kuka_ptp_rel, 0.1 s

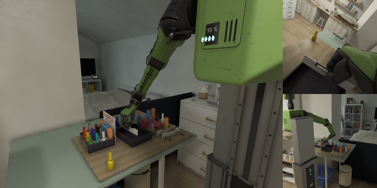R joints -57 59 45 60 50, 58 -591 915, 8 10 -99, 96 26 10, 0, tips 15 39 124, 23 54 125, 6 53 125, -10 42 59. Torso joints 887. Base. Camera 401 192 1310, -47 -85 -22, -88 48 0

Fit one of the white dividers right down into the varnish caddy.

PTP_REL {A1 0.09, A2 -0.14, A3 0.13, A4 -0.26, A5 -0.14}
GRIP(0.3)
SET_torso({t1 -7.4})
